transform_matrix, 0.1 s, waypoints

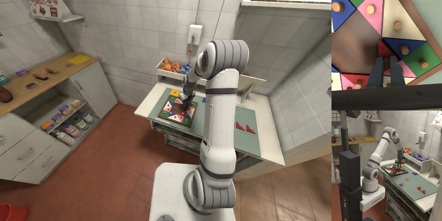R 588 51 48, 0 0 -100, 60 -80 0, 10. Base. Camera 1 156 662, 64 5 -76, 8 -100 0
matrix: 0.804 0.595 -0.004 0.588 0.595 -0.804 0.000 0.051 -0.003 -0.002 -1.000 0.048; gripper: 0.010
base: 0.000 0.000 0.000

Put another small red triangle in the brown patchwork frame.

matrix: 0.804 0.595 -0.003 0.590 0.595 -0.804 0.000 0.046 -0.003 -0.002 -1.000 0.038; gripper: 0.000
base: 0.000 0.000 -0.001
